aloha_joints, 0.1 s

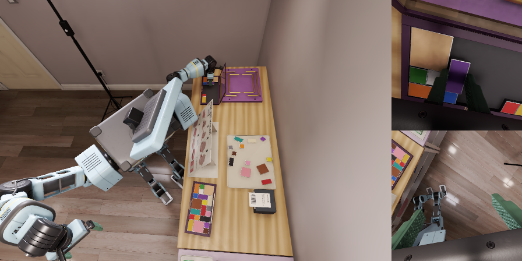R joints 25 134 31 89 138 -111 21, 358 -398 530, 0 0 -100, 0 -100 0, 110. L joints -42 26 84 74 70 -89 -35, -165 732 30, 0 0 -100, 68 -73 0, 28. Torso joints 412. Base. Camera 690 -109 1310, -41 30 -86, 69 72 -7
[-0.727, 0.460, 1.475, 1.296, 1.217, -1.556, -0.614, 0.26, 0.439, 2.338, 0.535, 1.552, 2.401, -1.944, 0.374, 1.00, 0.412, 0.000, 0.000, 0.000]

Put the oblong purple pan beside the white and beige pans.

[-0.724, 0.460, 1.471, 1.294, 1.215, -1.553, -0.615, 0.21, 0.439, 2.338, 0.535, 1.552, 2.401, -1.944, 0.373, 1.00, 0.412, 0.000, 0.000, 0.000]
